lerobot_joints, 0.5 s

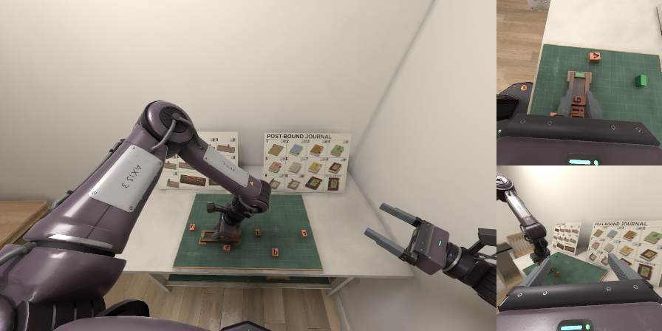R joints -32 63 23 117 -28 37 -124, 467 -235 1075, 51 86 -8, 86 -51 -5, 110. L joints 104 12 -140 99 -75 11 96, 398 240 864, -15 53 -83, 96 29 0, 25. Torso joints 755. Base. Camera 136 24 1474, 72 23 -66, 30 -95 0
{"right_j1.pos": -32.0, "right_j2.pos": 63.2, "right_j3.pos": 22.6, "right_j4.pos": 116.7, "right_j5.pos": -28.0, "right_j6.pos": 37.3, "right_j7.pos": -124.2, "right_grip.pos": 100, "left_j1.pos": 103.7, "left_j2.pos": 11.9, "left_j3.pos": -139.9, "left_j4.pos": 99.4, "left_j5.pos": -75.2, "left_j6.pos": 11.1, "left_j7.pos": 95.8, "left_grip.pos": 23, "t1.pos": 754.6, "forward.pos": 0.0, "left.pos": 0.0, "turn_left.pos": 0.0}

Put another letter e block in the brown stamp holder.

{"right_j1.pos": -32.0, "right_j2.pos": 63.2, "right_j3.pos": 22.6, "right_j4.pos": 116.7, "right_j5.pos": -28.0, "right_j6.pos": 37.3, "right_j7.pos": -124.2, "right_grip.pos": 100, "left_j1.pos": 101.8, "left_j2.pos": 10.9, "left_j3.pos": -140.2, "left_j4.pos": 97.5, "left_j5.pos": -74.5, "left_j6.pos": 10.4, "left_j7.pos": 95.7, "left_grip.pos": 0, "t1.pos": 754.5, "forward.pos": 0.0, "left.pos": 0.0, "turn_left.pos": 0.0}
